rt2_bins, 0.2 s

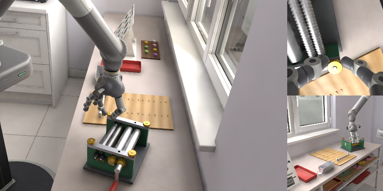R 478 224 144, -1 -2 -100, -99 11 1, 21, tips 0 -24 175, 30 95 176, 0 21 176, -30 95 176. Base. Camera 961 -597 858, -32 78 -54, 89 44 10

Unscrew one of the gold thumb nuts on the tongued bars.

0 128 128 128 128 128 128 200 128 125 128 128 138 123 128 132 128 128 138 123 128 128 128
